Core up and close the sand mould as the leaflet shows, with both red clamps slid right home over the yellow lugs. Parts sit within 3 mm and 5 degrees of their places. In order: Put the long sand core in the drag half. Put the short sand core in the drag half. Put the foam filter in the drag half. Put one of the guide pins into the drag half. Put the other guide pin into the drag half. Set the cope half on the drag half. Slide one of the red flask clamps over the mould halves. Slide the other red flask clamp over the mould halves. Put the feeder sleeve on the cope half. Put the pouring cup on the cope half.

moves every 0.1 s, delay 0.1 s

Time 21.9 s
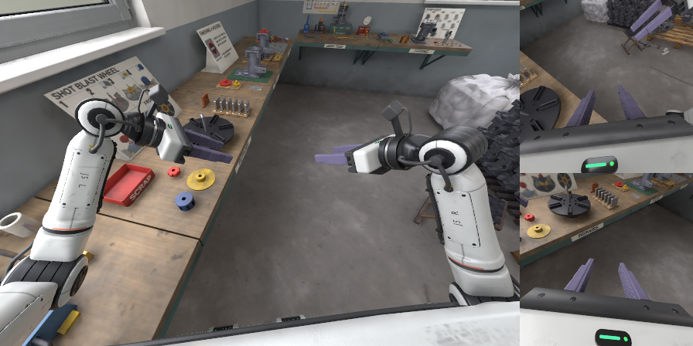C548 R551589347463564567588501548060e604597256 L478584344566564538550500413054e409588265 E494548

B538500500
B530500500
B522500500
B513500500
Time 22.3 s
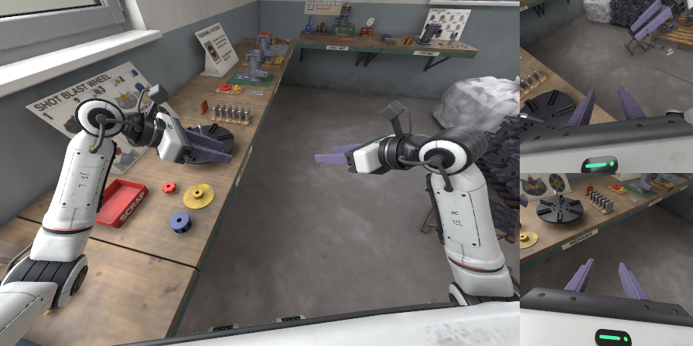C548 R551589347463565567588501548060e604597256 L478584344566564538550500413054e409588265 E494548

hold
B500500504
B500500511
B500500519
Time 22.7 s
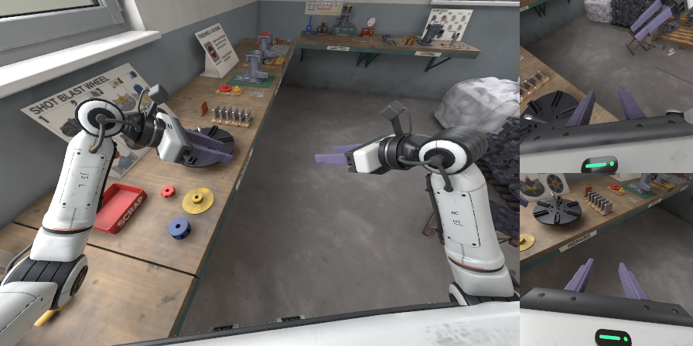C548 R551588348463564567588501548060e603597257 L478583344566564538550500413054e409588265 E494548

B500500526
R499500500 L499500499 B500500532
R499500500500499500500 B501500539
L499500500500499500500 B501500546
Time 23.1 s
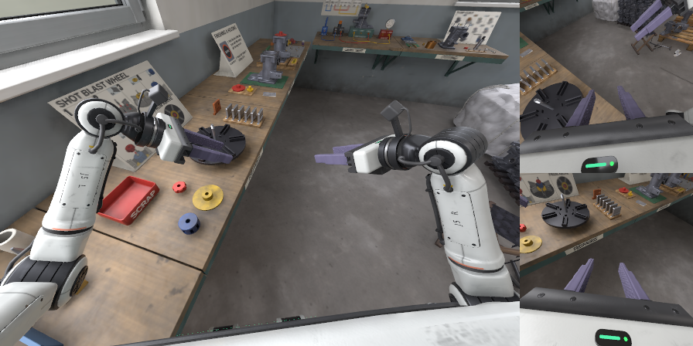C548 R551588348463564567588501548060e604597256 L477584344566564538550500413054e409588265 E494548

B500500552
B500500557
R499499500 B500500562
B500500567
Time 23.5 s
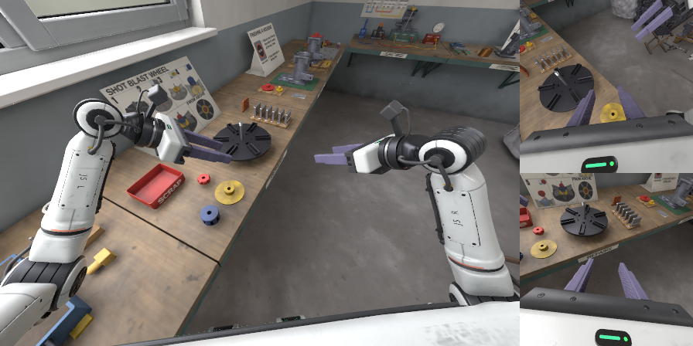C548 R551588348462564567587501549060e604597256 L477583344566564539551500414054e409588265 E494548

L499500500 B500500571
L499500500 B500500575
B500500577
B500500580
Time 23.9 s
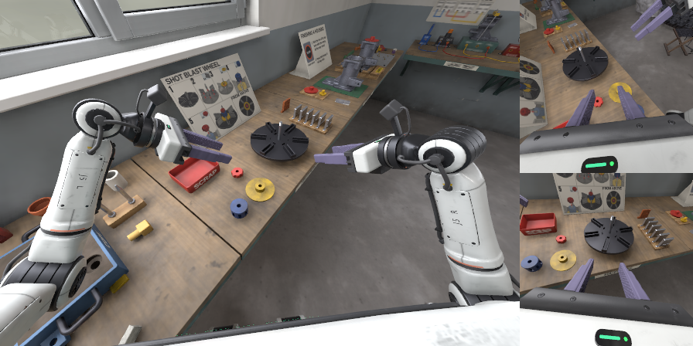C548 R551588348462564566587501549060e604597256 L477584344566564539551500414054e409588265 E494548

B500500581
B500500582
B500500583
B500500583
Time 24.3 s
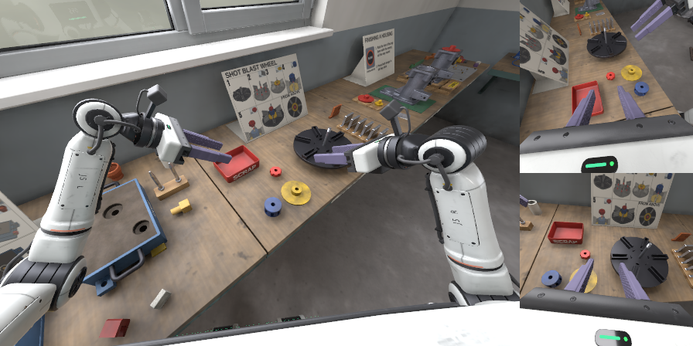C548 R551588348462565566587501549060e604597256 L477584344566564539551500414054e409588265 E494548

B500500582
B500500580
B500500577
B500500575
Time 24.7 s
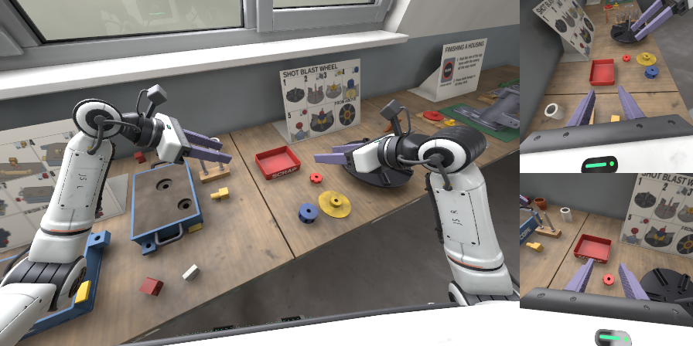C548 R551588348462565566587501549060e604597256 L477584344566564539551500414054e409588265 E494548

B500500571
B500500567
B500500563
B500500558
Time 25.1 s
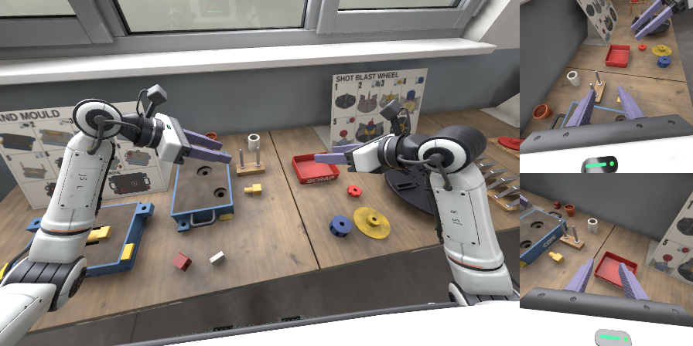C548 R551588348462565566587501549060e604597256 L477584344566564539551500414054e409588265 E494548

B500500552
L501500500 B500500546
B500500540
R501500500 L501500500 B500500533
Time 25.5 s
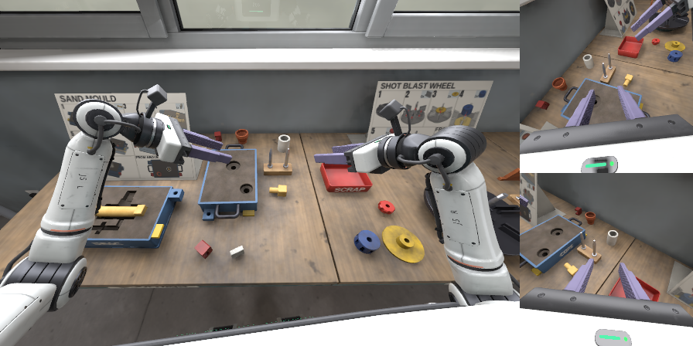C548 R551588348462565566587501549060e604597256 L477584344566564539551500414054e409588265 E494548

B500500526
B500500519
R501500499 L501500500 B500500512
hold
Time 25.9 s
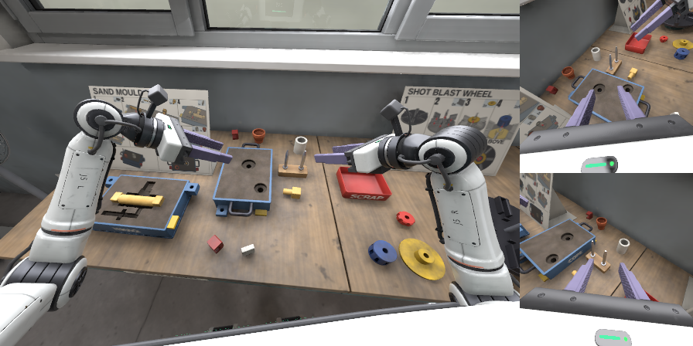C548 R551588348462564567587501549060e604597256 L477584344566564539551500414054e409588265 E494548

hold
hold
hold
hold
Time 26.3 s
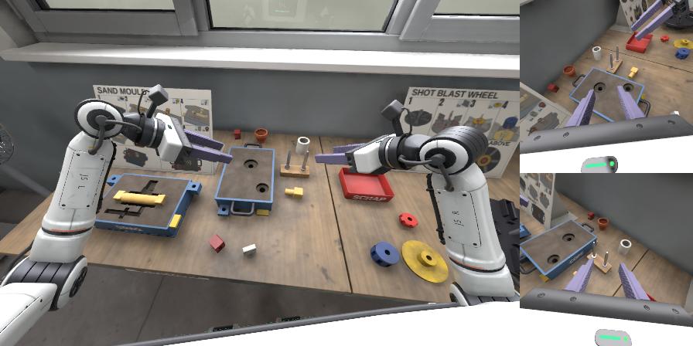C548 R551588347462564567587501549060e604597256 L477584344566564539551500414054e409588265 E494548

L511504499500504500500
L524508497500510500500
L536512496500514500500
L544514496500517500500
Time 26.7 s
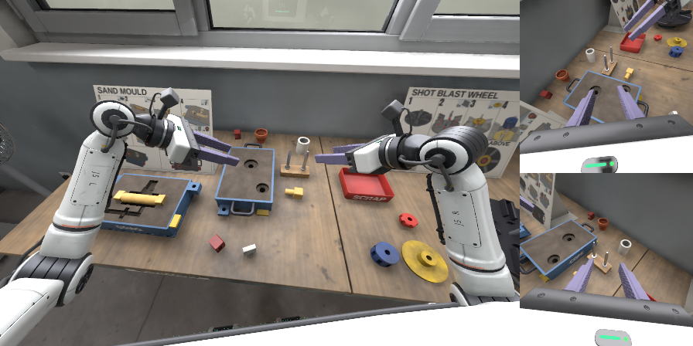C548 R551588347462564567587501549060e604597256 L484586343569564532542500409054e411588267 E494548

L547515495500519500500e528497517
L547516494500519500500e531496517
L547516494500519500500e531493517
L546516495500519500500e531490518
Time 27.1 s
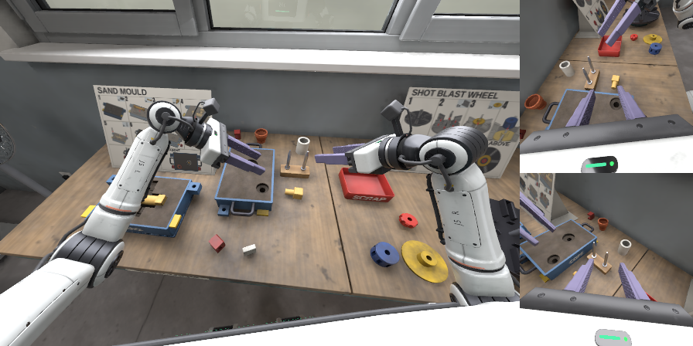C548 R551588347462564567587501549060e604597256 L508594341576565508511500401054e426586276 E494548

L545520494500518500500e533490516
L544524494501516500500e535490513
L536527495501512500500
L525528497500508500500
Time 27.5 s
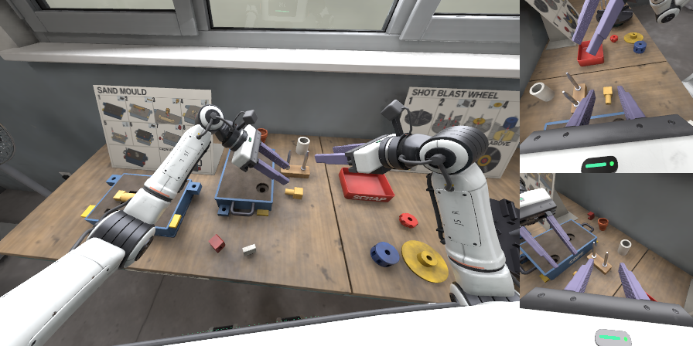C548 R551588347462564567587501549060e604597256 L525602338576564490487500401054e437582282 E494548

L514523499
L506514500
L502506500
L500502500
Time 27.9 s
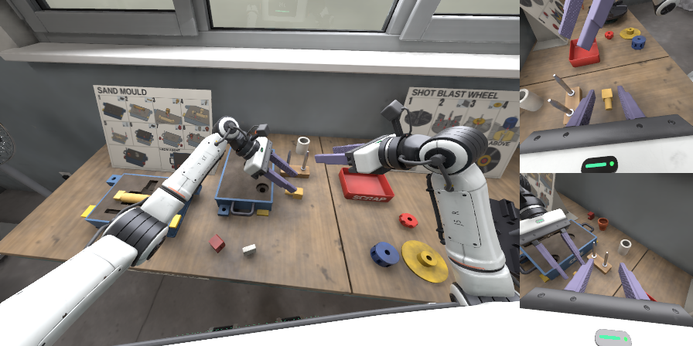C548 R551588347462564567587501549060e604597256 L530611338575564486483499402054e444581282 E494548

hold
hold
L503504499
L507510499500501500500
L512516498
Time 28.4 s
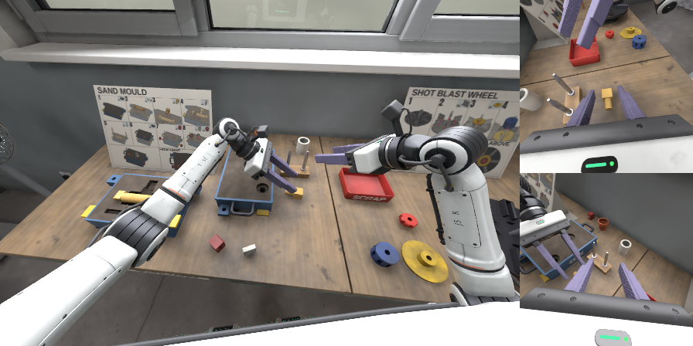C548 R551588347462564567587501549060e604597256 L531611338575564487483500401054e444582282 E494548

L514519498
L511518498
L508513499
L505509499
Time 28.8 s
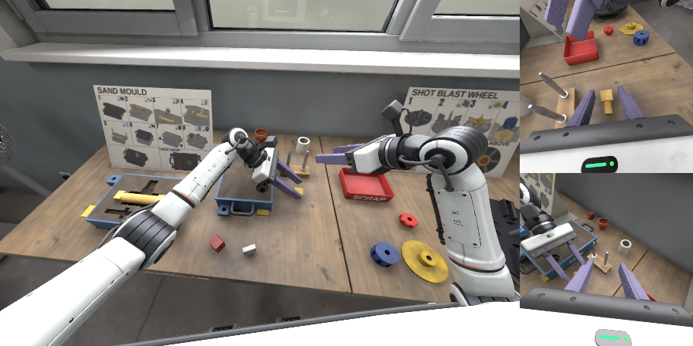C548 R551588347462564567587501549060e604597256 L536619337575564486482499402054e448582281 E494548

L503505499
hold
hold
L500500500501500500470
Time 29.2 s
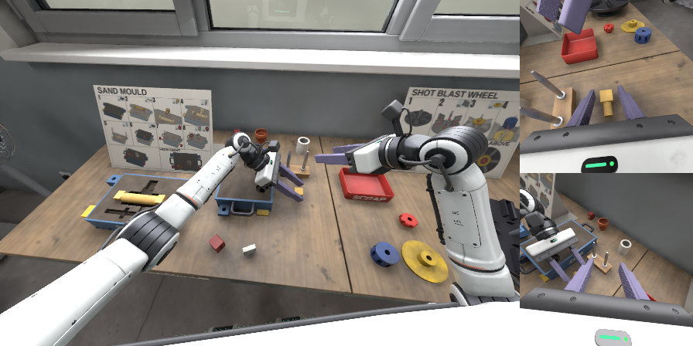C548 R551588347462564567587501549060e604597256 L538622337575564486482500402054e449582281 E494548

hold
hold
hold
hold
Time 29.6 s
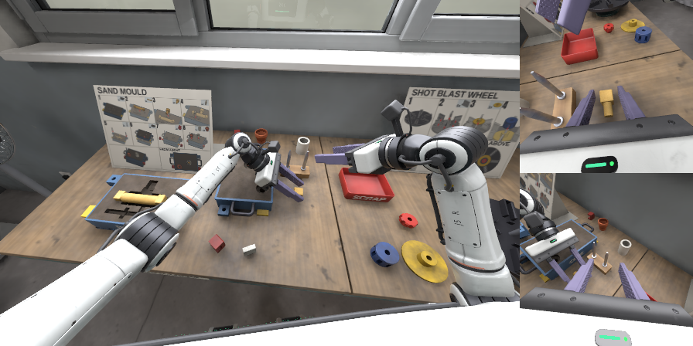C548 R551588347462564567587501549060e604597256 L538622337575565486482500402054e449583281 E494548

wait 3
L500500500500500500494
hold
hold
L500491500
L499481501
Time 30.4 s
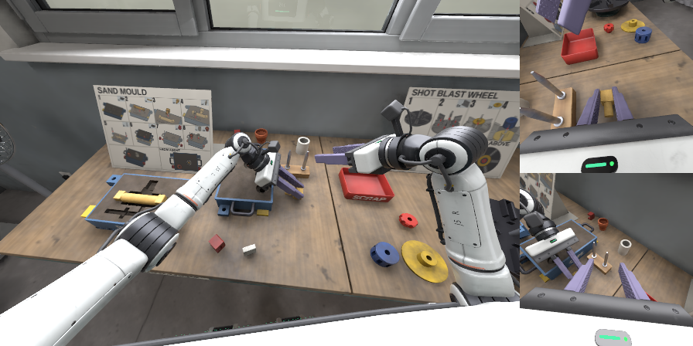C548 R551588347462564567587501549060e604597256 L538622337575564486482500402029e449583281 E494548

L494469501500498500500e494498502
L487462501499495500500
L475466501499490500500
L463474502500486499500
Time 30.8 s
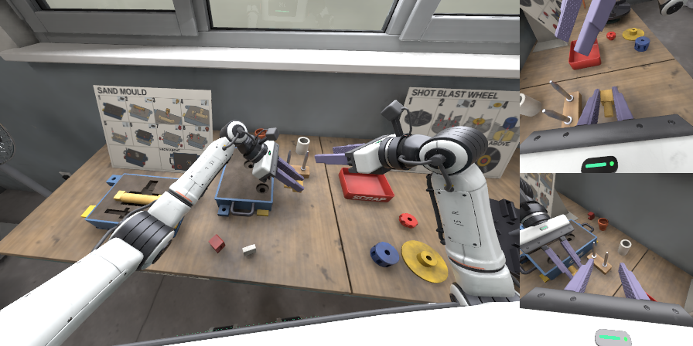C548 R551589347462564567587501549060e604597256 L535610337575565490486500401029e446582281 E494548

L455481503500484499500
L452483503499482499500e465516481
L452484503499481500500e468514479
L451485503500481500500e468510480
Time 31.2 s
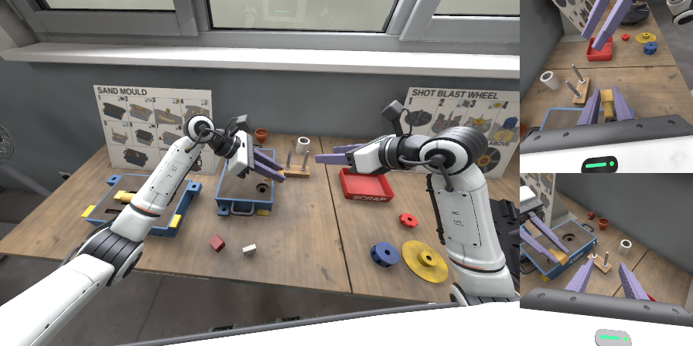C548 R551588347462564566587501549060e604597256 L516599338576564509511500401029e430589274 E494548

L450486504500482500500e469507480
L450487504499481500500e472505480
L450489503499481500500e473504479
L449492503500481500500e474504477
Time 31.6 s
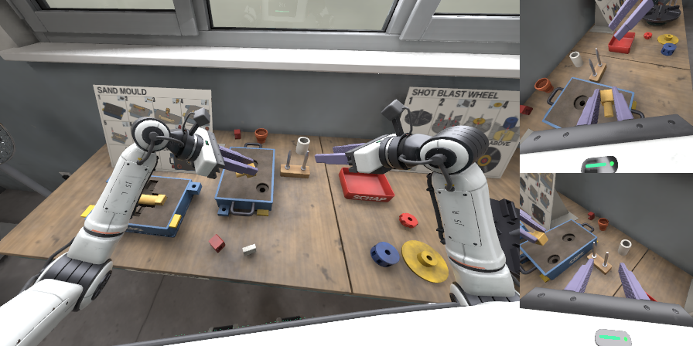C548 R551588347462564567587501549060e604597256 L494593339570564530539500408029e416592265 E494548

L448494503500481500500e476503476
L448496503500481500500e479502476
L448499503500481500500e481502476
L448501502500481500500e482501476
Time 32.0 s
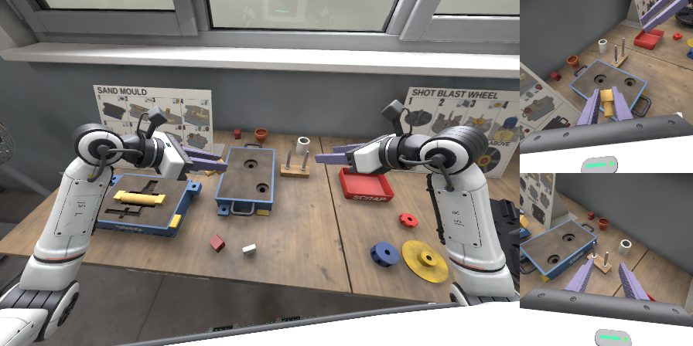C548 R551588347462564567587501549060e604597256 L472590340559564549564500423029e406594254 E494548

L448503502500481501500e485502475
L448504502500481501500e488502475
L448506501500481500500e490502476
L448508501500481500500e492502476
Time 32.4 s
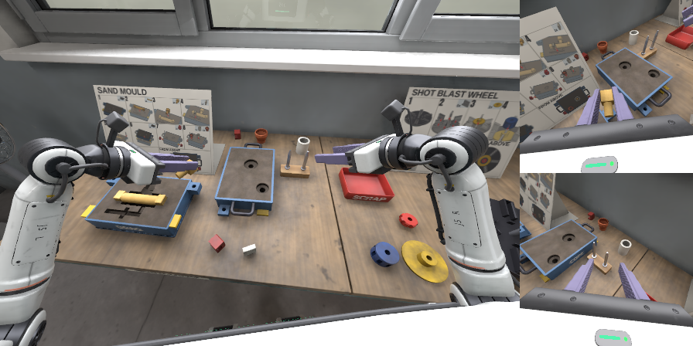C548 R551588347462564567587501549060e604597256 L448591341542564564584500445029e399595243 E494548

L448509501500481500500e494502478
L448509501500481501500e496502480
L449512500499481501500e499503481
L453516500499483500500e502505482
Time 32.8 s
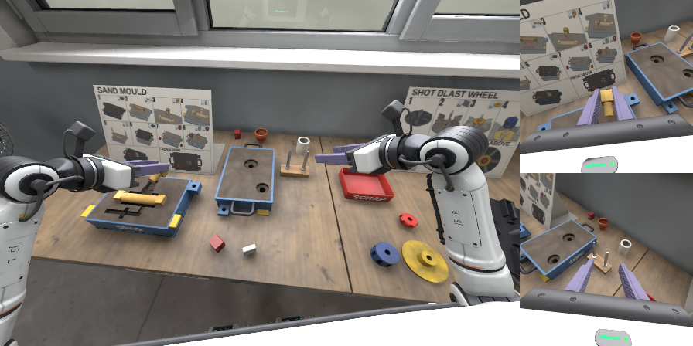C548 R551588347462564566587501549060e604597256 L425595342522564574596500471029e396596233 E494548

L469522500500488500500e504507483
L485524499500494501500e506507485
L495518499
L499510500
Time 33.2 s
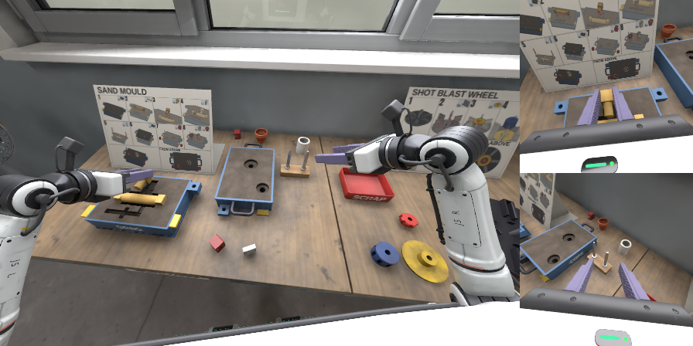C548 R551588347462564566587501549060e604597256 L411603341509564576599500489029e397598226 E494548

hold
L501501500
hold
hold
L501500500
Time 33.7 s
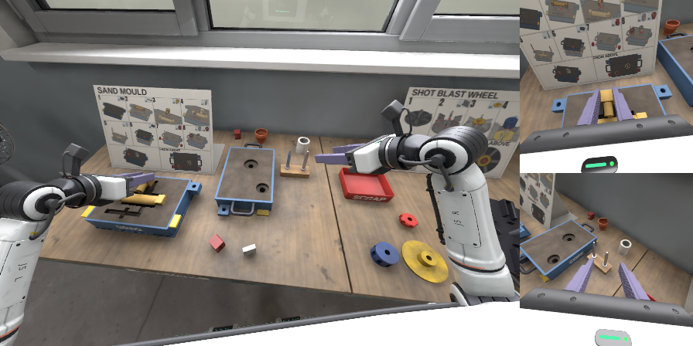C548 R551588347462564567587501549060e604597256 L411606341508564576599500489029e398599225 E494548

L502502501
L503503501
L502504501
L501504500
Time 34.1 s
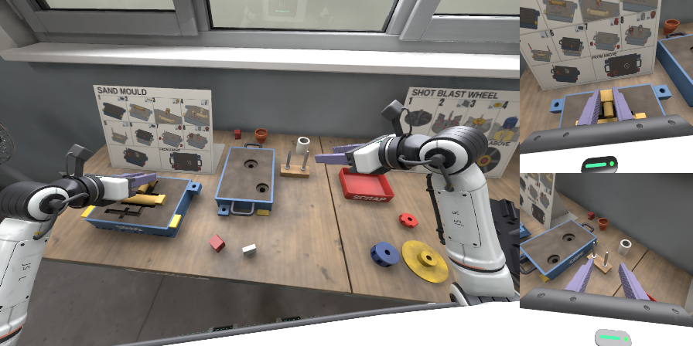C548 R551588347462564567587501549060e604597256 L412607342508564576599500489029e399599225 E494548

L500505500
L500505500
L500505500
L500505500
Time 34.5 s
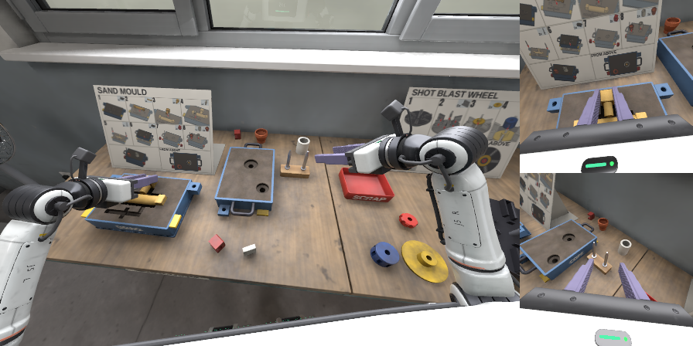C548 R551588347462564567587501549060e604597256 L412609342508564576599500489029e399600224 E494548

L500505500
L500505500
L500504500
hold
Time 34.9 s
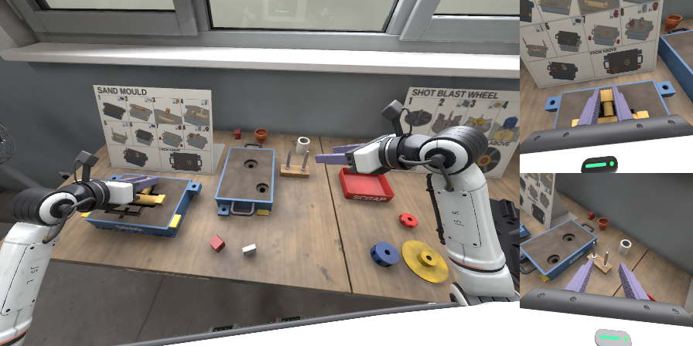C548 R551588347462564567587501549060e604597256 L412611342508564576599500489029e400600223 E494548

hold
L501501500500500500517
hold
hold
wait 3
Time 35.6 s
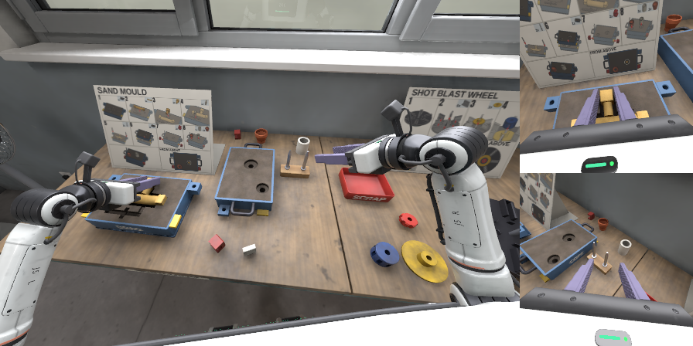C548 R551588347462564567587501549060e604597256 L412612342508564576599500489045e400600223 E494548

L499498499
L499492496
L500484491
L504474487500502500500
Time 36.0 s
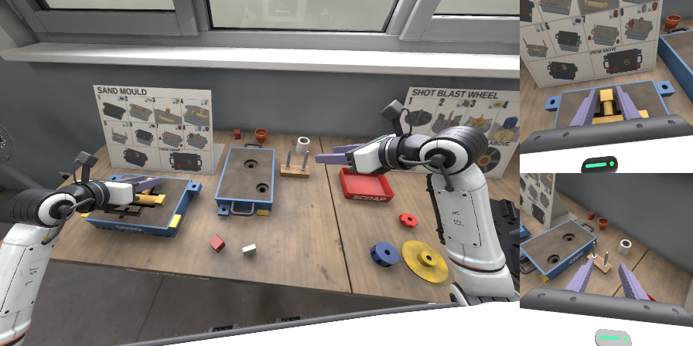C548 R551588347462564567587501549060e604597256 L412609340508564576599500489046e399600222 E494548

L512468485500505500490
L527473490500511500500
L540482497500517500500
L547486501500519500500
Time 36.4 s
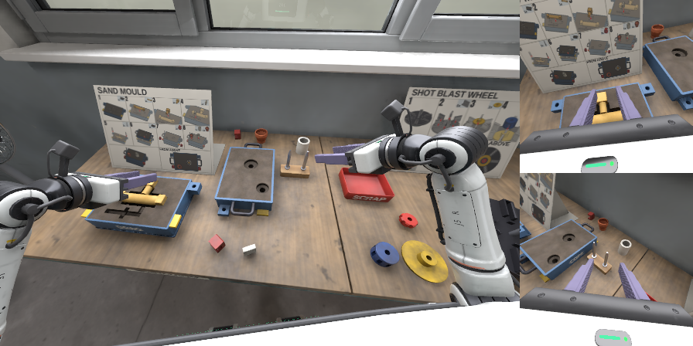C548 R551588348462564567587501549060e604597256 L418599336515564575598500480036e395597223 E494548

L548488501500519500500e500497524
L548491496500520499500e503499521
L547493491500520499500e503498516
L546495483500519500500e502499510
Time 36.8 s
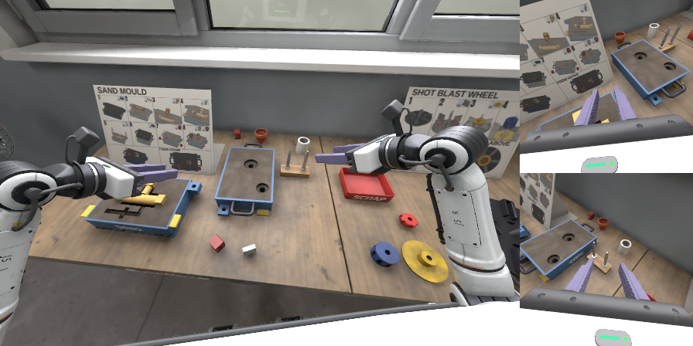C548 R551588347462564567587501549060e604597256 L439593335536564568588500453036e395595233 E494548

L545498475500519500500e503501504
L544502467500519499500
L542505461500519499500
L539507457500518499500
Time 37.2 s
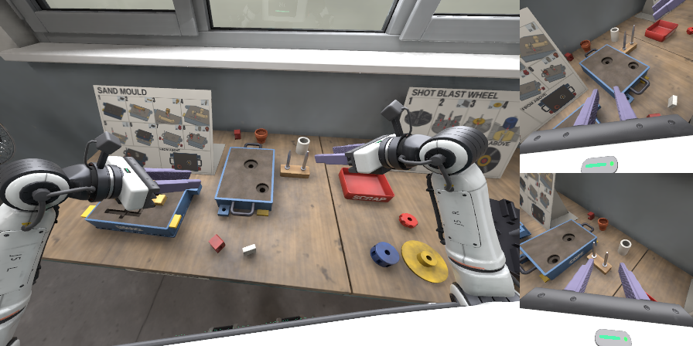C548 R551588347462564567587501549060e604597256 L459593325553564555571501430036e396596234 E494548

L536508454499517500500
L534509453499517500500e503505486
L533511454500516500500
L532515457500515500500
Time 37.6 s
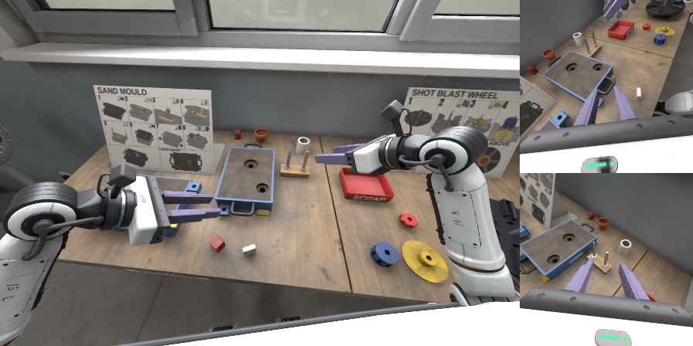C548 R551588347462564567587501549060e604597256 L475596305566564539551501414036e396597228 E494548

L530520463499513500500
L524524475499509499500
L516524487500505499500
L508518495500502500500
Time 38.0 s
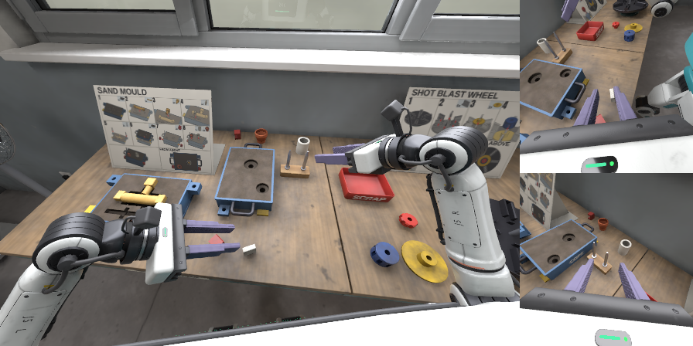C548 R551588347462564567587501549060e604597256 L488605289572564526534500406036e399600221 E494548

L504511499
L502505500
L500502500
hold
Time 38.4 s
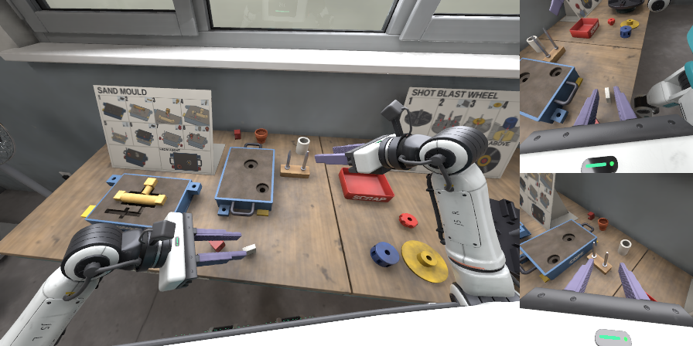C548 R551588347462564567587501549060e604597256 L491610288573564525532500405036e400601218 E494548

hold
L503504501
L507509502
L511515504
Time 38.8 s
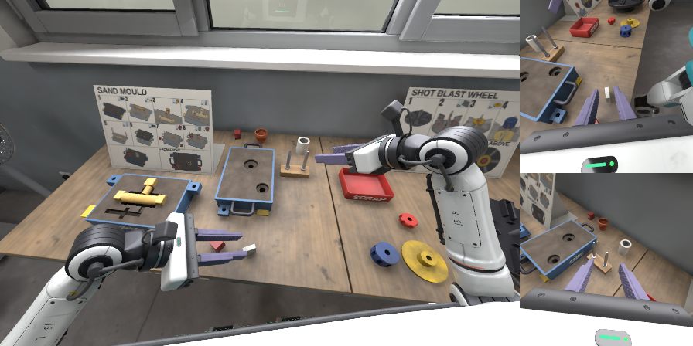C548 R551588347462564567587501549060e604597256 L492612288572564525532500405036e402601218 E494548

L513520505500499500500
L511518503
L507513502
L504508501e507504498
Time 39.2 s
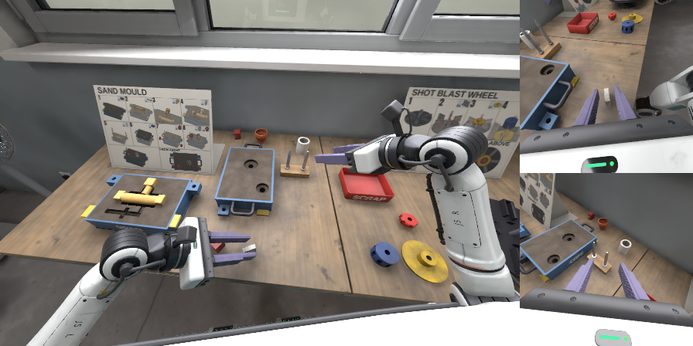C548 R551588347462564567587501549060e604597256 L496619290572564525533500406036e405603217 E494548

L503504501
L501502501
hold
hold
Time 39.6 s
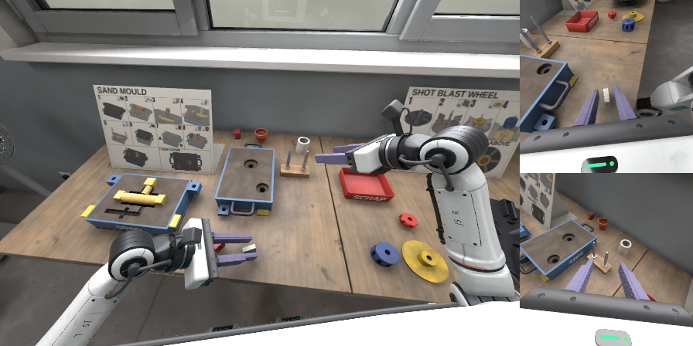C548 R551588347462564567587501549060e604597256 L497621290572564525533500406036e407604217 E494548

L500500500500500500473
hold
hold
hold
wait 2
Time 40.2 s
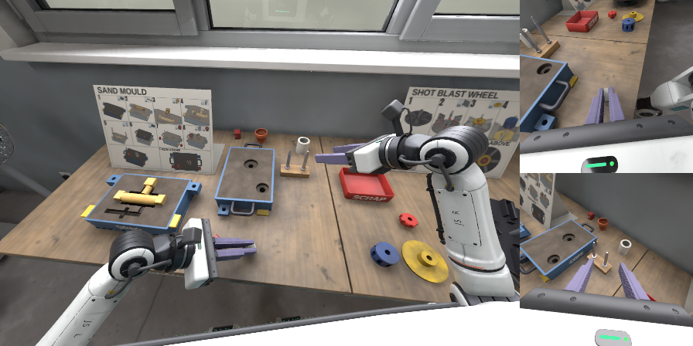C548 R551588347462564567587501549060e604597256 L497621290572564525533500406011e407604217 E494548

hold
L500500500500500500497
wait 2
L500488500
L499476501
L495467505500498500500
L488463511500495500500
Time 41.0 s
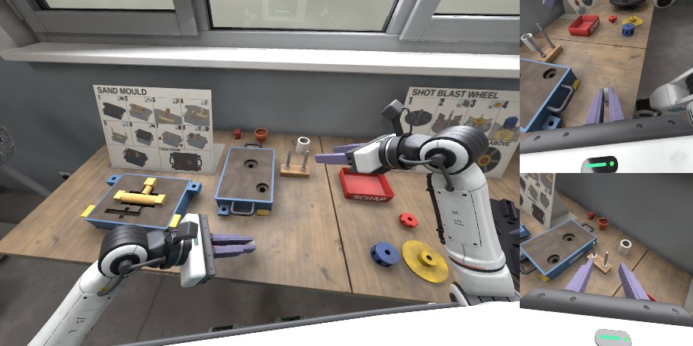C548 R551588347462564567587501549060e604597256 L496612291572564527534500406011e406604222 E494548

L478467520500492500500
L468474528500489500500
L462479534500486500500e492494511
L460481536500485500500e493494510
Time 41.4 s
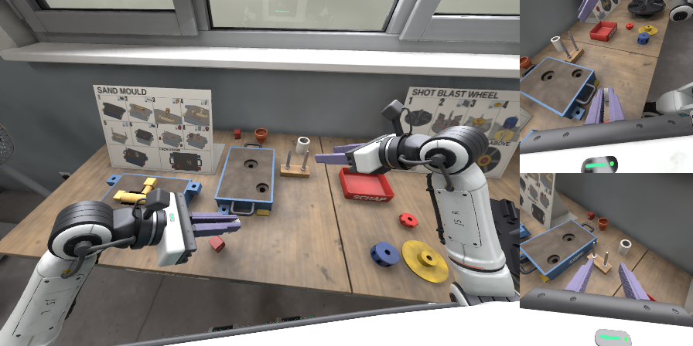C548 R551588347462564567587501549060e604597256 L485600300568564536547500411011e404602228 E494548

L458482536500484500500e492493510
L455483534500483500500
L452485531500483500500
L450487526500482500500
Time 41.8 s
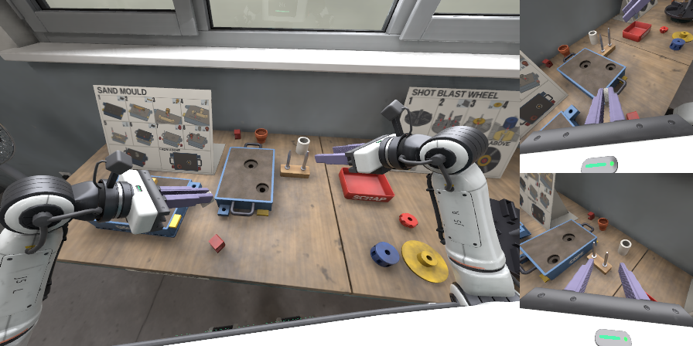C548 R551588347462564567587501549060e604597256 L466592316557564551567500425011e400599232 E494548

L447492519500481500500e491495491
L444496513500481501500e493498483
L443500505500480501500e495499475
L443504498500480500500e497501468
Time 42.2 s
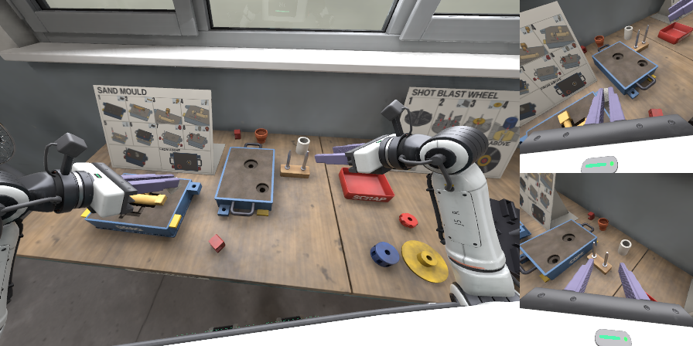C548 R551589347462564567587501549060e604597256 L439590323538565566587499450011e395596226 E494548

L443508491501481501500e502503464
L444511487500482501500e507504463
L445513486500482501500e511505464
L448516486500483501500
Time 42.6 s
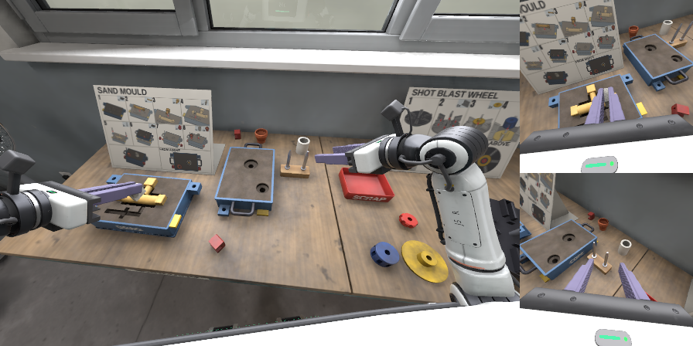C548 R551588347462564567587501549060e604597256 L417593319521564574596500473011e396597214 E494548

L462523489500487500500
L478529493500493500500
L491523497500497501500
L498513499
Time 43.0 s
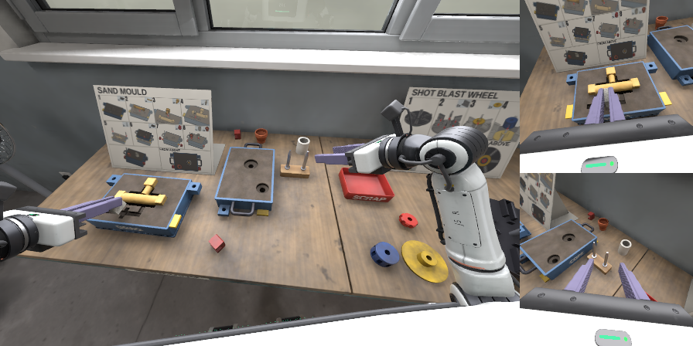C548 R551588347462564567587501549060e604597256 L403603315509564576599499488011e403600201 E494548

L500506500
L500502500499499500500
hold
L501500500500500500500
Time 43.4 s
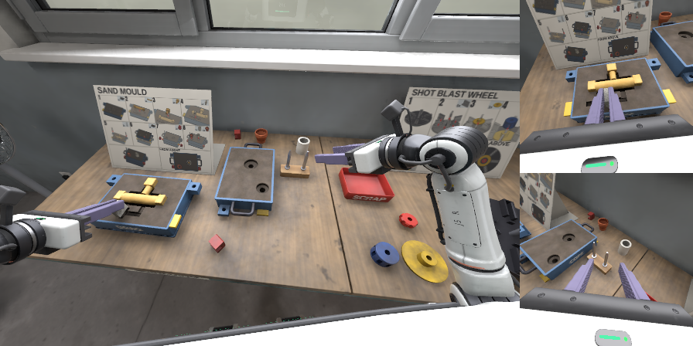C548 R551588347462564567587501549060e604597256 L403605315508565576599500489011e405600199 E494548

hold
hold
L500502500
L499505501
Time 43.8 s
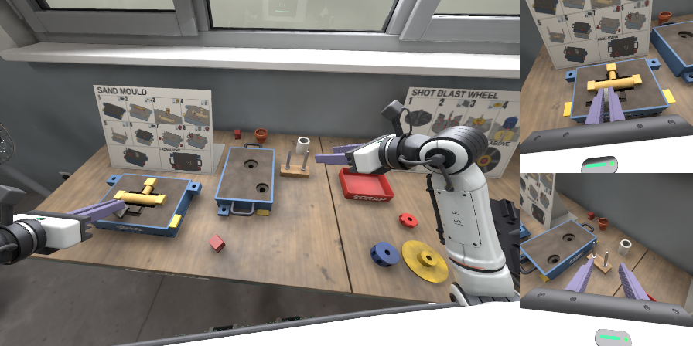C548 R551588347462564567587501549060e604597256 L403605315508564576599500489011e405600199 E494548

L499506501
L500505500
L501504500
L500504500
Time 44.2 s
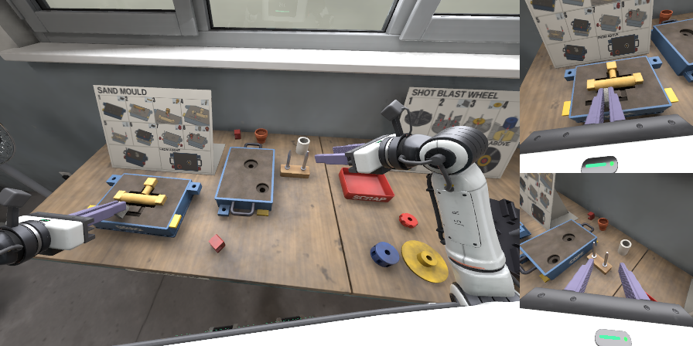C548 R551588347462564567587501549060e604597256 L403608315508564576599500489011e406601199 E494548

L500505500
L500505500
L500505500
L500505500
